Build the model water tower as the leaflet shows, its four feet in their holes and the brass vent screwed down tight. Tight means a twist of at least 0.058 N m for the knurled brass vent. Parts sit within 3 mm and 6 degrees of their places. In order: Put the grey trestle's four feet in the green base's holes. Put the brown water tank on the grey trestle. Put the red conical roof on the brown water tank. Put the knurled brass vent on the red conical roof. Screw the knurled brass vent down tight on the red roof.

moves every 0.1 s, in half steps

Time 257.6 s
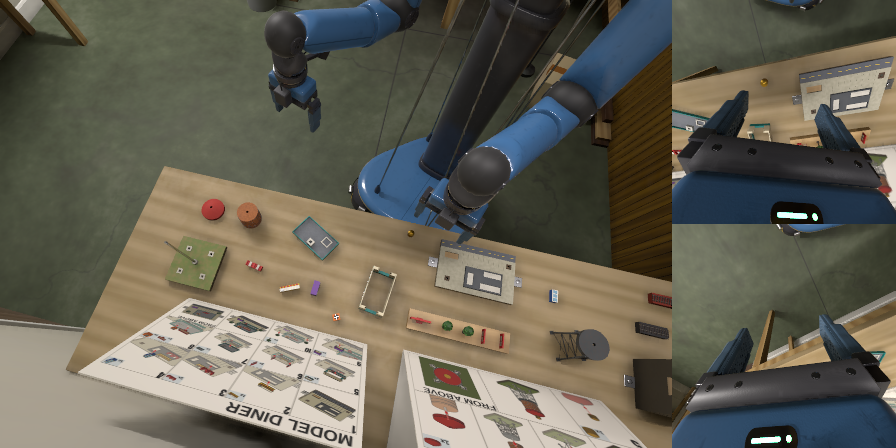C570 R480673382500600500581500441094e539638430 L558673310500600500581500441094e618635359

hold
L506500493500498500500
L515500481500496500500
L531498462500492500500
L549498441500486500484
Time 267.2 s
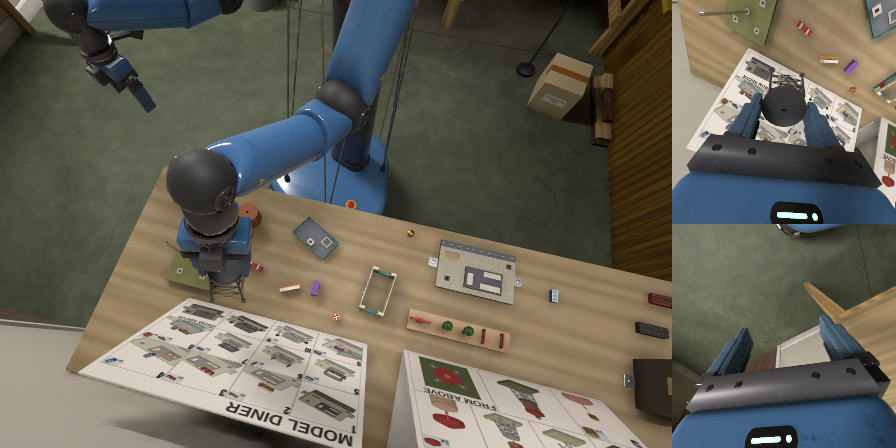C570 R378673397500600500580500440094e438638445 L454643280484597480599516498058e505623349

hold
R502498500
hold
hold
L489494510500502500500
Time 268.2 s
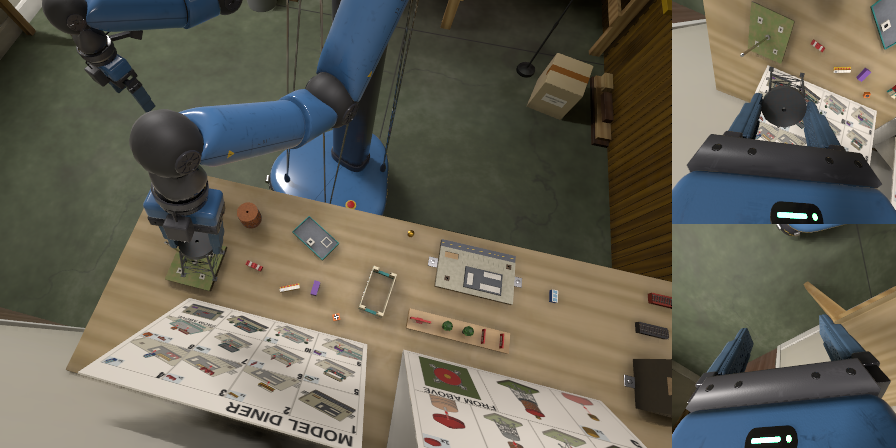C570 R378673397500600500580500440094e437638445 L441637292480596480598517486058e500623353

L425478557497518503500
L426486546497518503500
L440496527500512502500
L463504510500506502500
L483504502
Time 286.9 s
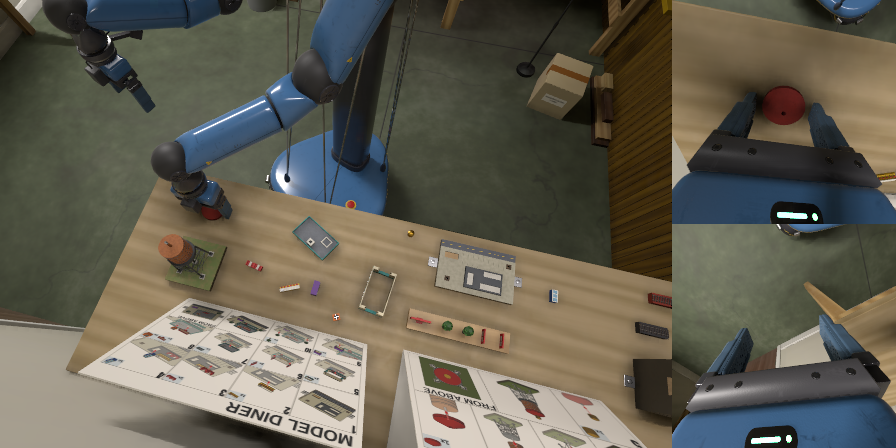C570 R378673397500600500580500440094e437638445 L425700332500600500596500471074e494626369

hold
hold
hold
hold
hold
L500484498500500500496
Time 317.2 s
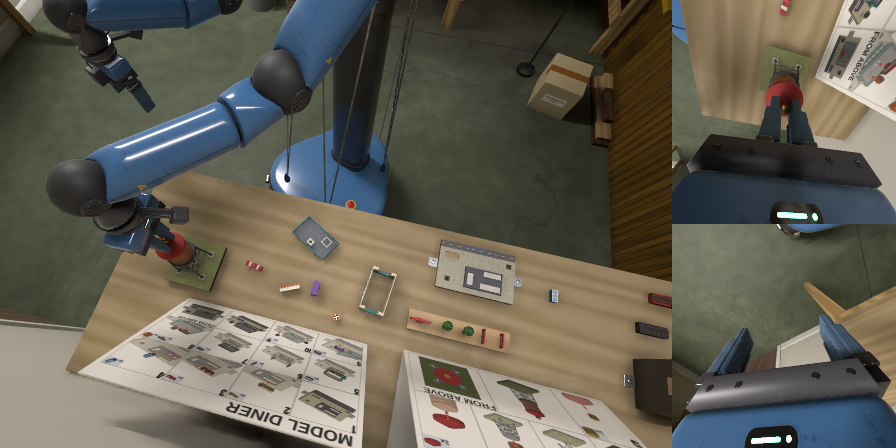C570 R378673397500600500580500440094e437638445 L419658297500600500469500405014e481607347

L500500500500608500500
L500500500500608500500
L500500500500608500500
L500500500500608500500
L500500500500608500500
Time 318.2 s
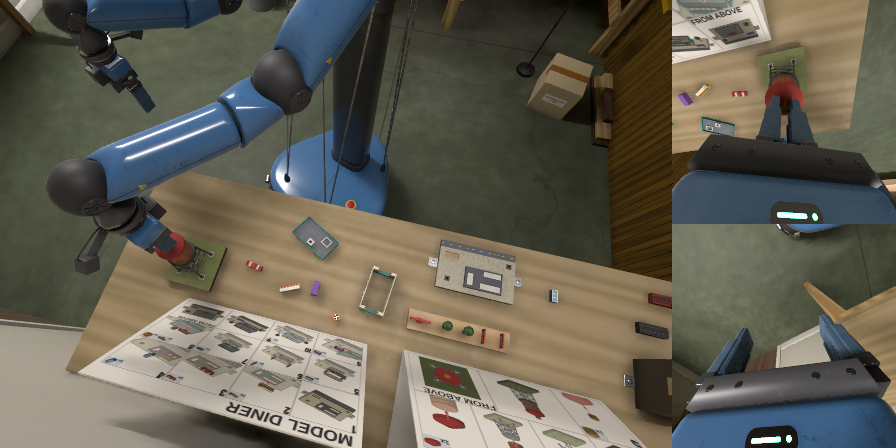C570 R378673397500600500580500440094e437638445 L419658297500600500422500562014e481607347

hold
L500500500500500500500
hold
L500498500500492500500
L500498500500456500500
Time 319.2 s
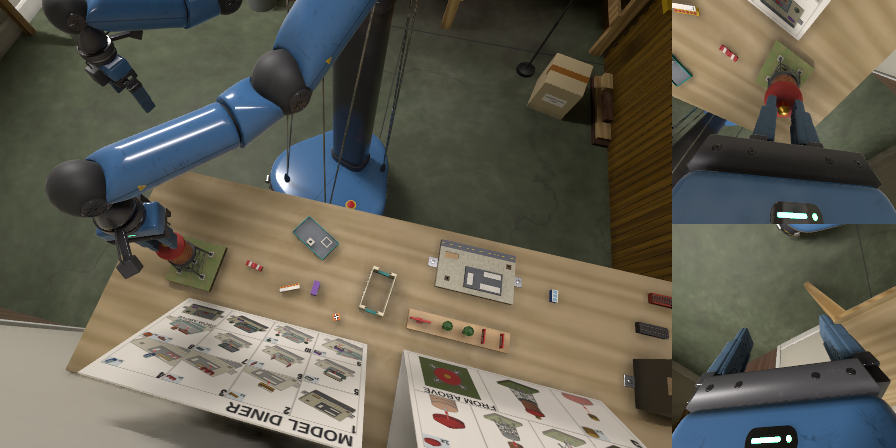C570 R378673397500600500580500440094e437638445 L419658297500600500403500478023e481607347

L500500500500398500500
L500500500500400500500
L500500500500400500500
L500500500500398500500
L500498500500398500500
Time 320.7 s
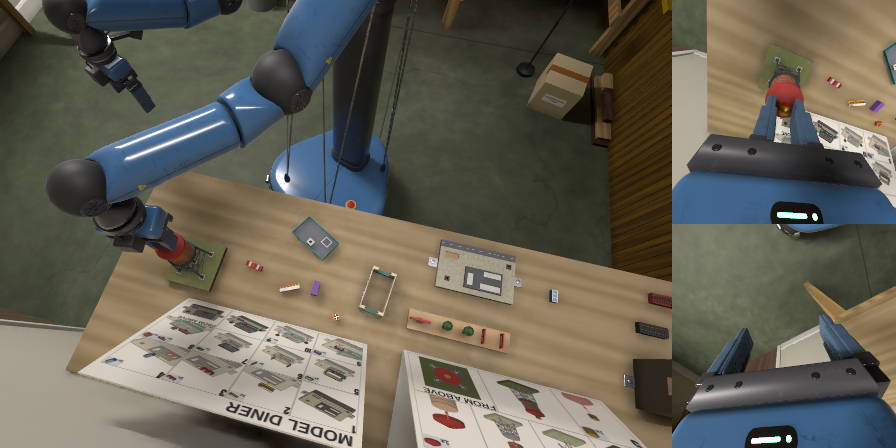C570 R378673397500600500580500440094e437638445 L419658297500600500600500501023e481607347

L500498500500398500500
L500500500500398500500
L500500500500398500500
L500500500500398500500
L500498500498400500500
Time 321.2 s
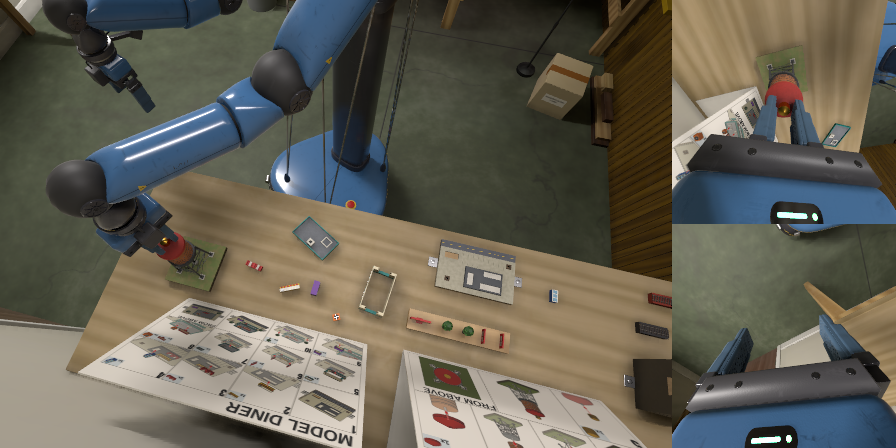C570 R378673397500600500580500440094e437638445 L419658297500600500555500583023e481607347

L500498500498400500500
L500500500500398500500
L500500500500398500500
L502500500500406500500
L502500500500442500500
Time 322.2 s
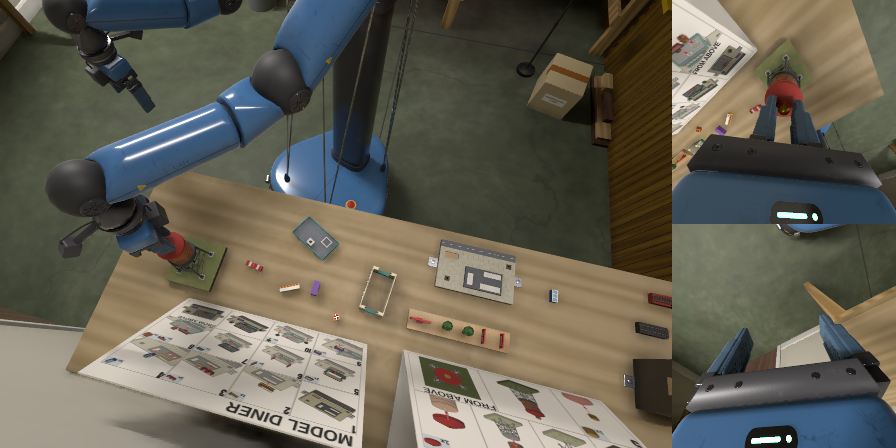C570 R378673397500600500580500440094e437638445 L419658297501600500457500590023e481607347

L500498500
hold
hold
hold
hold
L500498500500508500497
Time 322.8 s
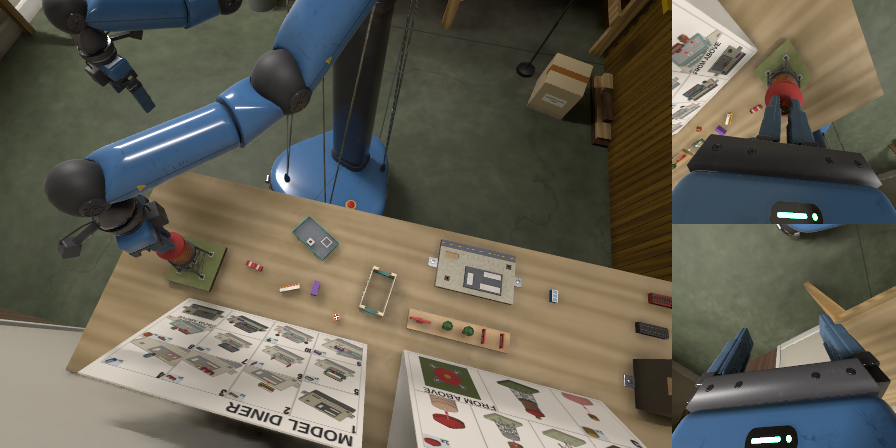C570 R378673397500600500580500440094e437638445 L419658297501600500457500590014e481606347

L500498500500546500497
L500500500500586500500
L500500500500604500500
L500500500500608500500
L500500500500610500500
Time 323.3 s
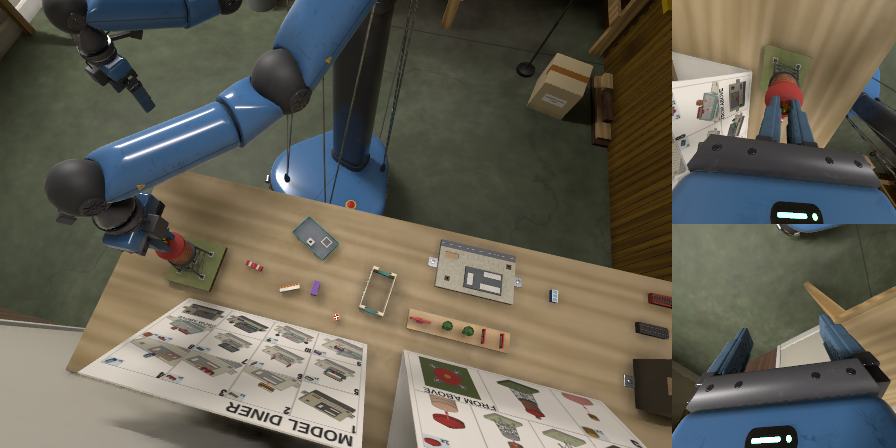C570 R378673397500600500580500440094e437638445 L419658297501600500530500595014e481606347

L500500500500610500500
L500500500502608500500
L500500500502608500500
L500500500500608500500
L500500500500608500500
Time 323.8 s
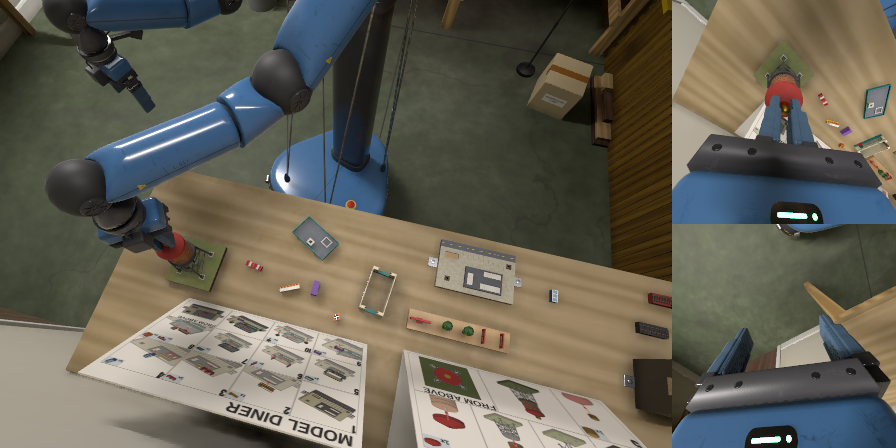C570 R378673397500600500580500440094e437638445 L419658297501600500598500521014e481607347

L500500500500608500500
L500500500500610500500
L500500500500610500500
L500500500500608500500
L500500500500608500500
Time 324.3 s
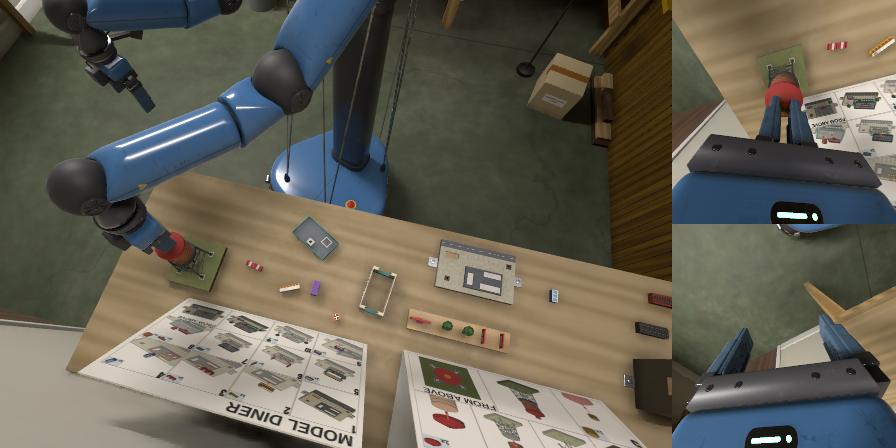C570 R378673397500600500580500440094e437638445 L419658297500600500568500426014e481607347

L500500500500608500500
L500500500500608500500
L500500500500608498500
L500500500500610498500
L500500500500610500500
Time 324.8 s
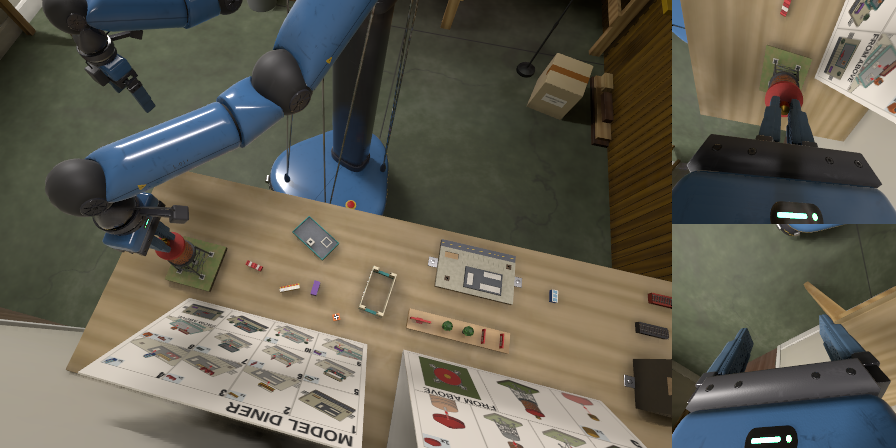C570 R378673397500600500580500440094e437638445 L419658297501600500470500404014e481607347

L500500502502608500500
L500500502500608500500
L500500500500608500500
L500500500500608500500
L500500502500608500500
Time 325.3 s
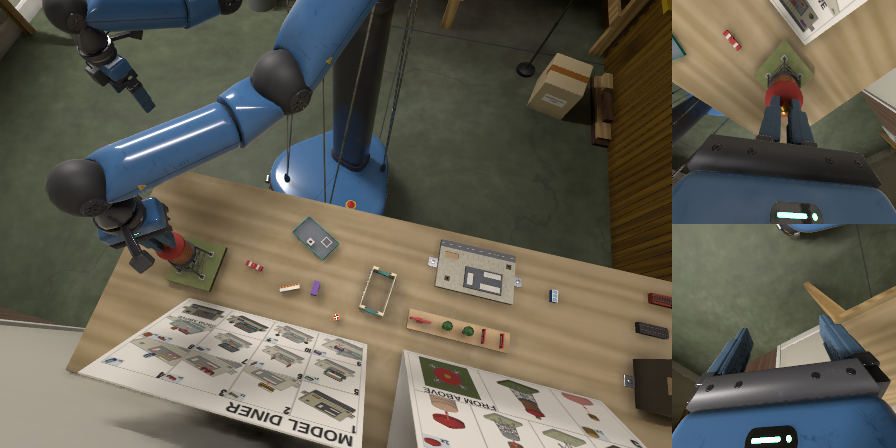C570 R378673397500600500580500440094e437638445 L419658297500600500403500477014e481607347

L500500502500610500500
L500500500502610500500
L500500500502600500509
L500500500500562500500
hold
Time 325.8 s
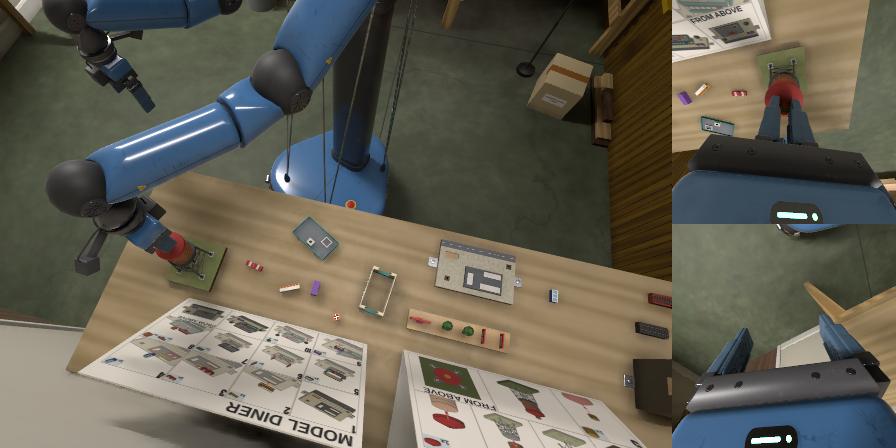C570 R378673397500600500580500440094e437638445 L419658297500600500421500562022e481607347

hold
L500500500500492500500
L500498500500456500500
L500498500500418500500
L500498500500402500500
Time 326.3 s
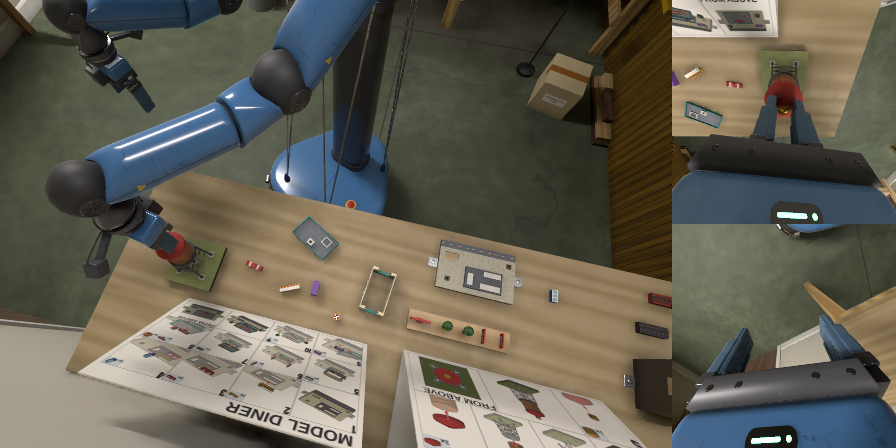C570 R378673397500600500580500440094e437638445 L419658297500600500406500534023e481606347

L502500500500398500500
L502500500498398500500
L500498502498398500500
L500498502500398500500
L500500500500398500500
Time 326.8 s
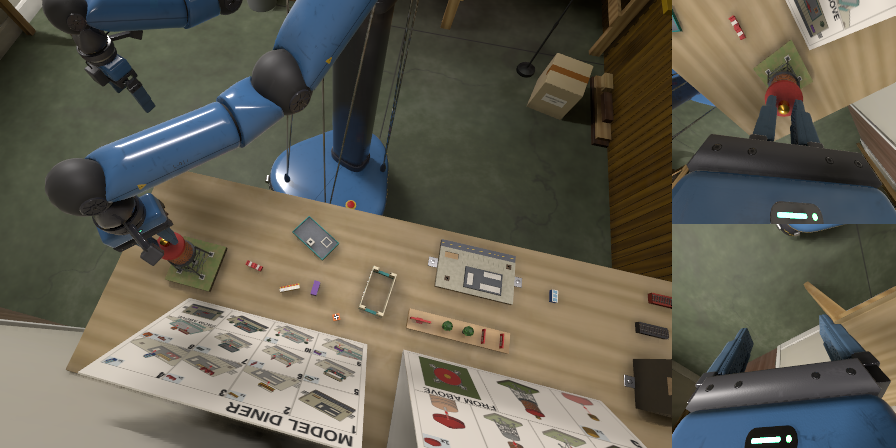C570 R378673397500600500580500440094e437638445 L419658297500600500419500441023e481607347

L500500500500398500500
L500498500500398500500
L502498500500398500500
L500498500500398500500
L500500500500398500500
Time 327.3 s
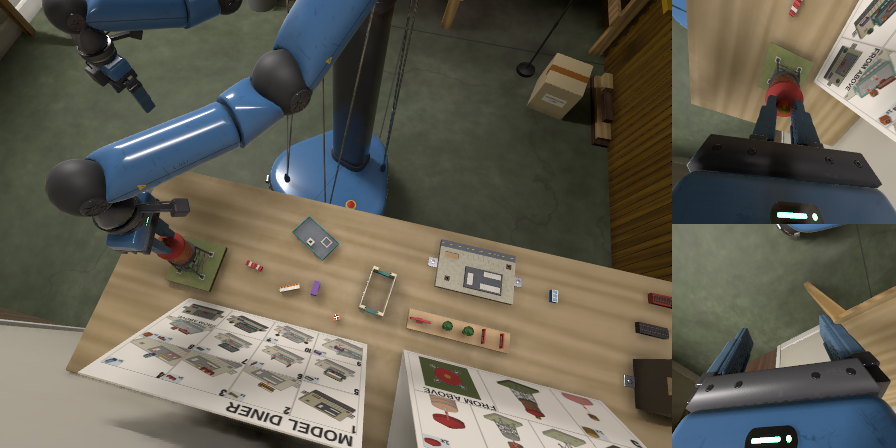C570 R378673397500600500580500440094e437638445 L419658297500600500504500400023e481607347

L500500500500398500500
L502500500500398500500
L500498500500398500500
L500498500500398500500
L500498500500398500500
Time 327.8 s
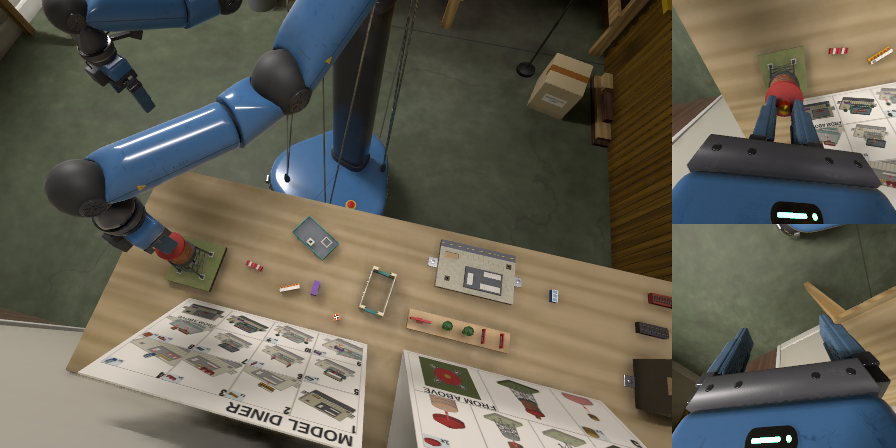C570 R378673397500600500580500440094e437638445 L419658297500600500585500448023e481606347

L500500500500398500500
L500500500498398500500
L502498500498398500500
L501498502500398500500
L500500500500398500500
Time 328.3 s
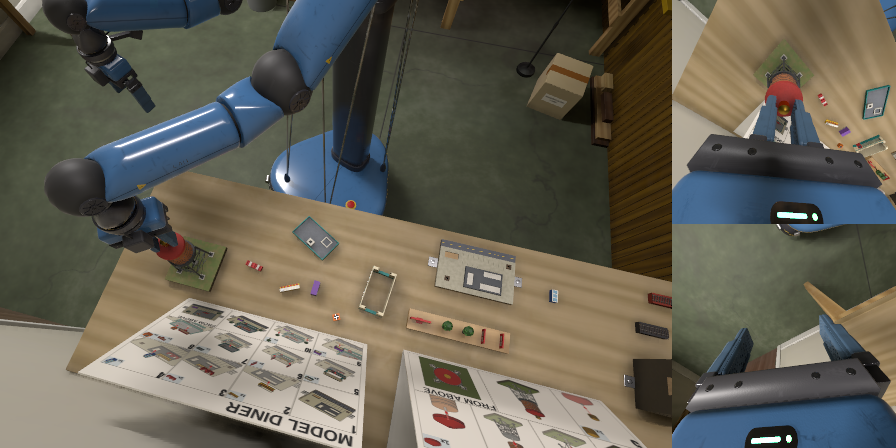C570 R378673397500600500580500440094e437638445 L419658297501600500591499542023e481607347

L500500500500398500500
L500498500500398502500
L500498500500398500500
L500500500500398500500
L500500500498406500500
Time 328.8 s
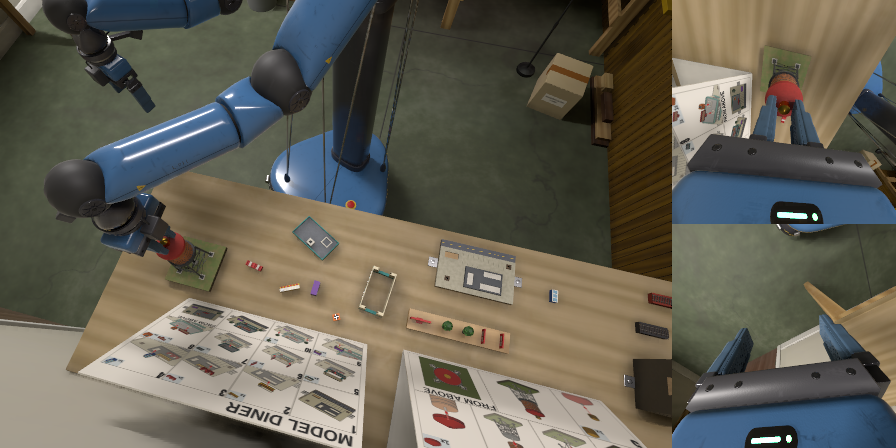C570 R378673397500600500580500440094e437638445 L419658297500600500516500599023e481606347

L502500500498442500500
L500498502500480500500
hold
L500500500
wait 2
L502498500500500500489
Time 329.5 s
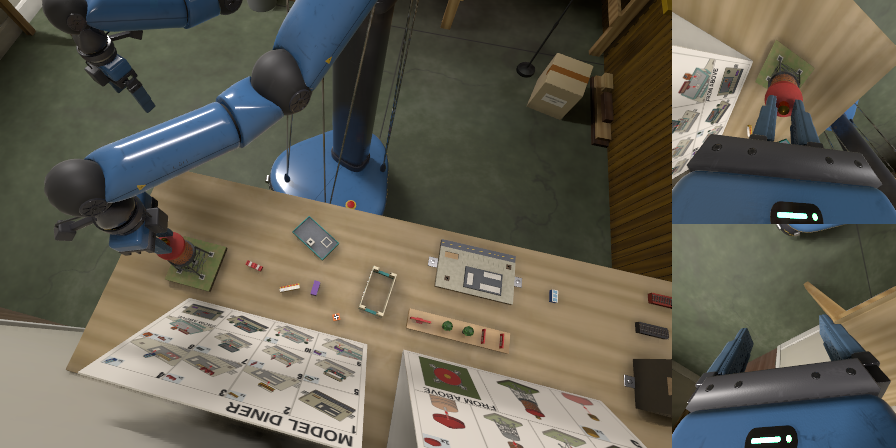C570 R378673397500600500580500440094e437638445 L419658297501600500490500599023e481607347

hold
hold
hold
hold
L500500500500500500497
L500500500500508500500
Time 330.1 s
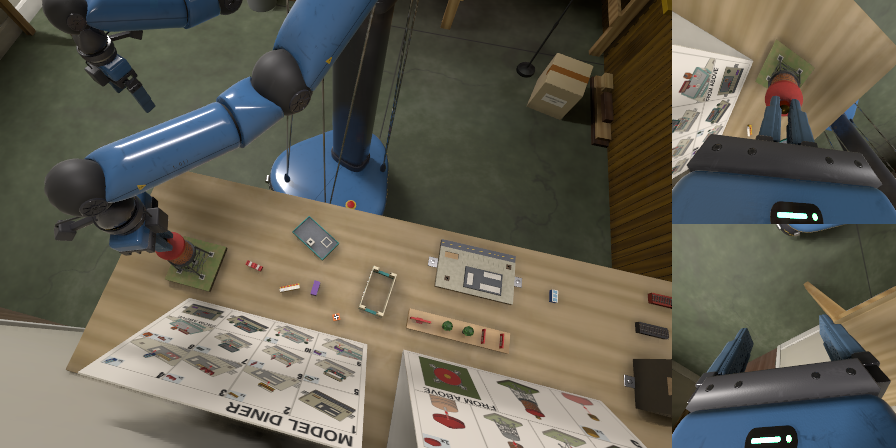C570 R378673397500600500580500440094e437638445 L419658297501600500490500599014e481607347

L500500500500546500500
L500500500500586500500
L500500500500602500500
L500500500500606500500
L500500500500608500500
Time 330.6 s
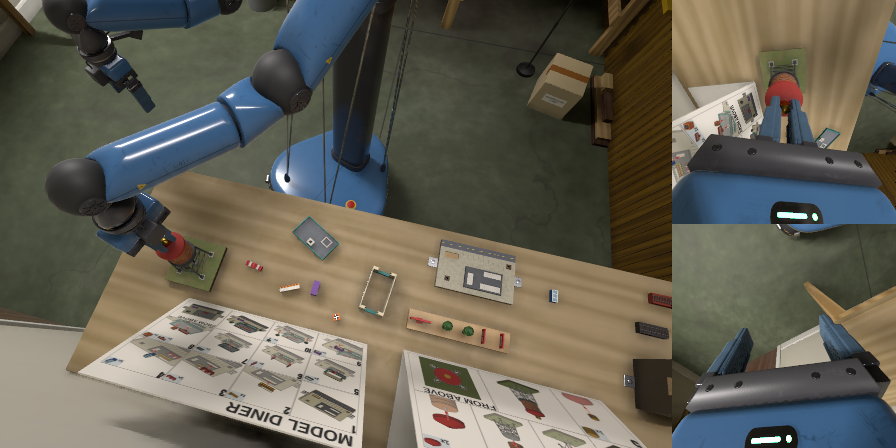C570 R378673397500600500580500440094e437638445 L419658297500600500560500580014e481607347

L500500500502608500500
L500500502502606500500
L500500500500606500500
L500500500500606500500
L500500500500606500500
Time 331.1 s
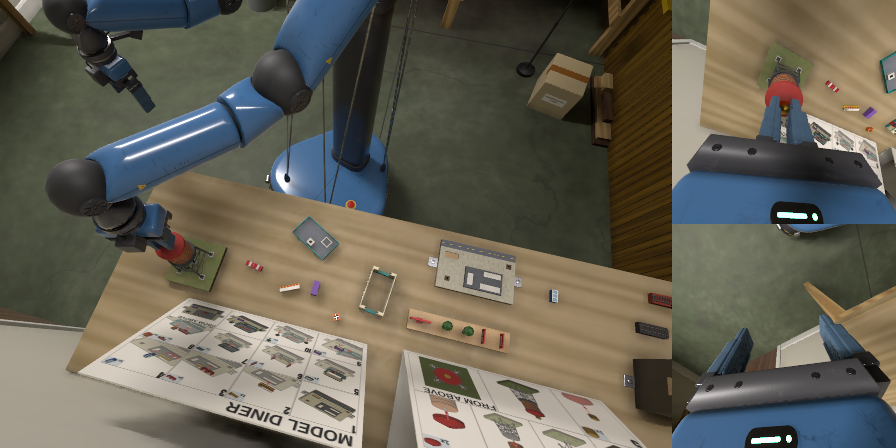C570 R378673397500600500580500440094e437638445 L419658297500600500600500490014e481607347

L500500500500606500500
L500500500500608500500
L500500500500608500500
L502500500500606500500
L502500500500606500500
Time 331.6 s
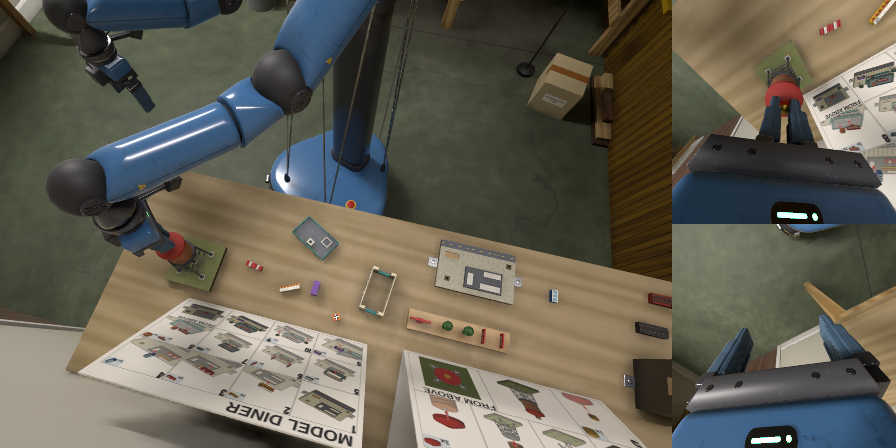C570 R378673397500600500580500440094e437638445 L419658297500600500543500410014e481607347

L500500500500606500500
L500500500500606500500
L500500500500608500500
L500500500500608500500
L502500500500600500500
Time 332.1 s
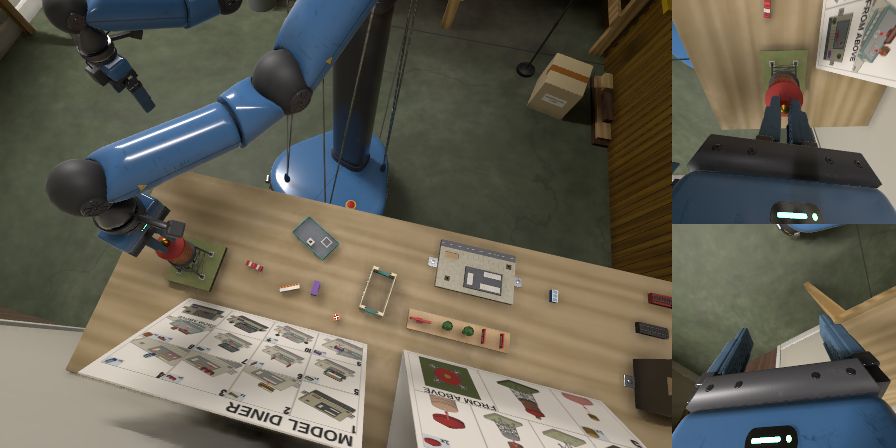C570 R378673397500600500580500440094e437638445 L419658297500600500445500416014e481607347

L502500500500560500500
L500500500500520500500
hold
hold
L500500502500500500494
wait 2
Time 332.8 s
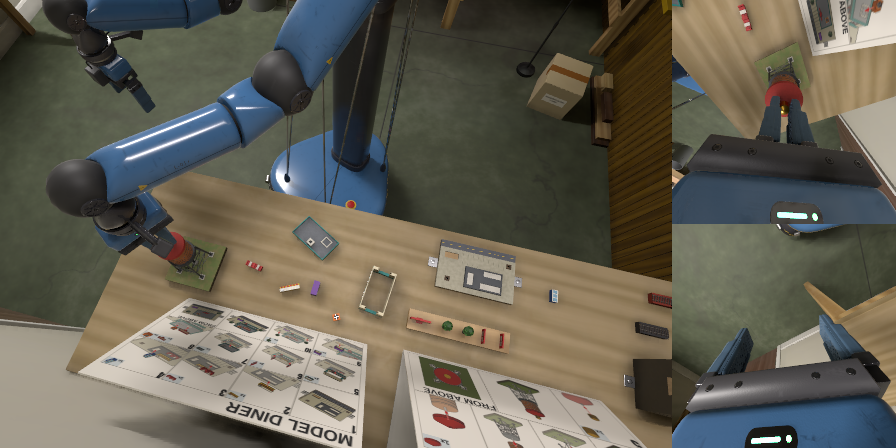C570 R378673397500600500580500440094e437638445 L419658297500600500425500434014e481607347

hold
hold
hold
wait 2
L500502500500504500500
L500502500500522500500
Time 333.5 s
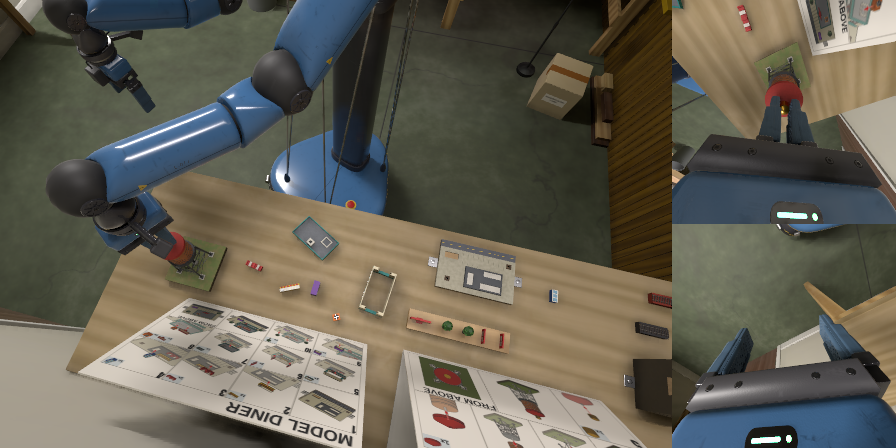C570 R378673397500600500580500440094e437638445 L419658297500600500423500437014e481607347

L500502502500542500500
L500504502500550500500
L500504502500552500500
L500504502500554500500
L500504500500554500500
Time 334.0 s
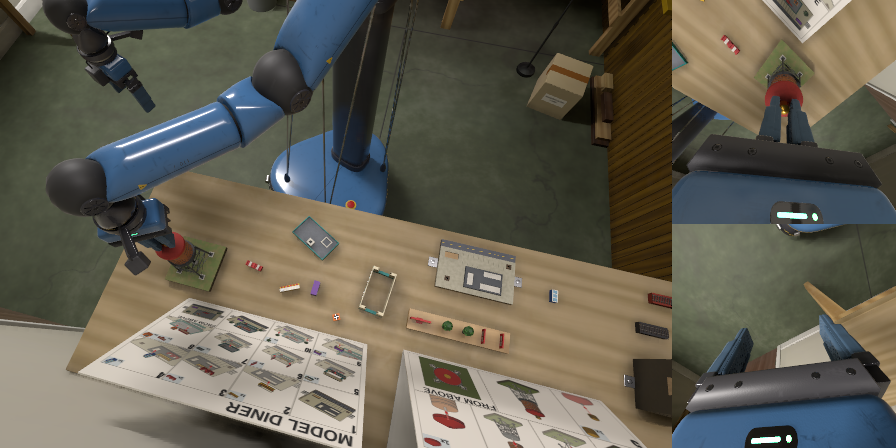C570 R378673397500600500580500440094e437638445 L419658297500600500402500479014e481607347

L502504500500552500500
L500504500500552500500
L500504500500554498500
L500504500500554500500
L500504500500552500500
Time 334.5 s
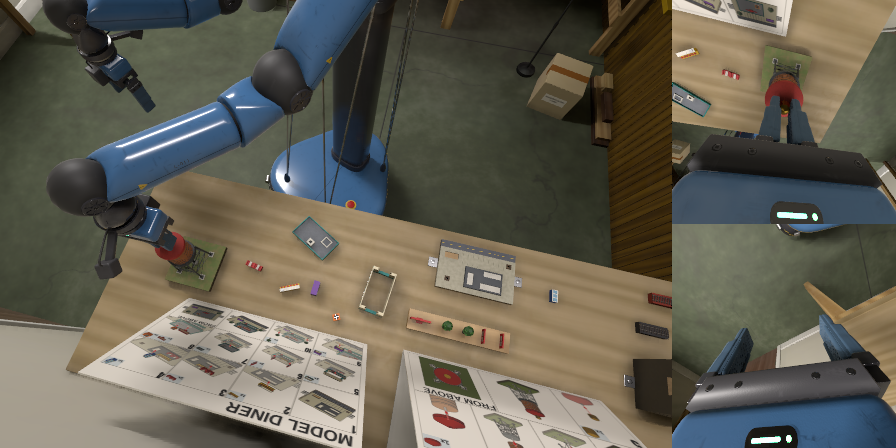C570 R378673397500600500580500440094e437638445 L419658297500600500404500529014e481607347

L500504500500552500500
L500504500500554500500
L500504500500550500500
L500504500500530500500
hold
